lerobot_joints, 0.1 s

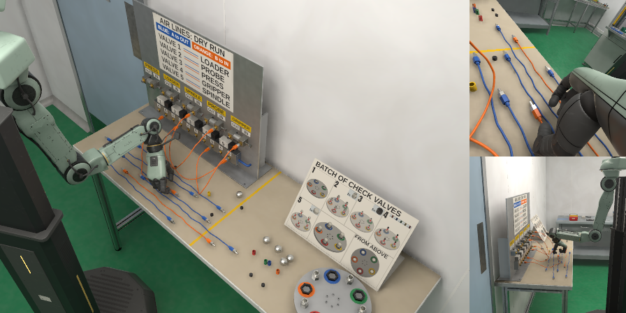R joints 34 6 91 -34 -112 136, 335 -325 34, 10 -25 -96, -99 -13 -7, 20, tips 23 29 129, 23 84 130, 8 53 90, -14 48 80. Torso joints 792. Base. Camera -844 -903 1464, 69 18 -70, 25 -97 0
{"j1.pos": 33.5, "j2.pos": 5.9, "j3.pos": 90.8, "j4.pos": -33.8, "j5.pos": -111.9, "j6.pos": 136.1, "grip.pos": 18, "thumb_x.pos": 22.5, "thumb_y.pos": 29.0, "thumb_z.pos": 129.0, "index_x.pos": 22.8, "index_y.pos": 84.0, "index_z.pos": 130.3, "middle_x.pos": 7.9, "middle_y.pos": 52.5, "middle_z.pos": 89.7, "ring_x.pos": -13.6, "ring_y.pos": 48.4, "ring_z.pos": 79.6, "t1.pos": 792.1, "forward.pos": 0.0, "left.pos": 0.0, "turn_left.pos": 0.0}

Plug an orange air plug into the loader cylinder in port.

{"j1.pos": 33.8, "j2.pos": 6.5, "j3.pos": 88.9, "j4.pos": -35.0, "j5.pos": -111.1, "j6.pos": 135.1, "grip.pos": 17, "thumb_x.pos": 22.5, "thumb_y.pos": 29.2, "thumb_z.pos": 128.7, "index_x.pos": 23.1, "index_y.pos": 83.4, "index_z.pos": 130.6, "middle_x.pos": 7.9, "middle_y.pos": 52.8, "middle_z.pos": 89.9, "ring_x.pos": -14.4, "ring_y.pos": 48.4, "ring_z.pos": 79.8, "t1.pos": 792.0, "forward.pos": 0.0, "left.pos": 0.0, "turn_left.pos": 0.0}
